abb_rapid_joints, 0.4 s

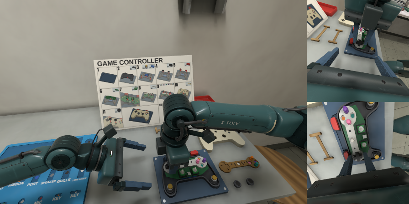R joints 78 27 -82 119 -98 97 -10, 347 -53 50, 0 0 -100, -98 -18 0, 33. L joints 44 57 -65 133 80 -36 -20, 337 29 63, 14 -85 -50, -99 -16 0, 110. Torso joints 252. Base. Head 0 36. Camera 117 0 447, 81 0 -58, 0 -100 0
T_ROB_R: MoveAbsJ [78.5,26.8,-82.2,118.6,-97.9,97.1,-9.5], vmax, fine, tool0;
T_ROB_R: g_MoveTo 33.1;
T_ROB_L: MoveAbsJ [44.1,57.2,-64.8,132.8,79.9,-36.4,-19.8], vmax, fine, tool0;
T_ROB_L: g_MoveTo 109.7;
Set_torso [252.4];
Set_base [0.0,0.0,0.0];
Set_head [0.0,35.5];

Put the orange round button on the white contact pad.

T_ROB_R: MoveAbsJ [80.5,28.6,-79.9,119.7,-94.8,98.8,-10.7], vmax, fine, tool0;
T_ROB_R: g_MoveTo 30.5;
Set_base [0.1,0.1,0.0];
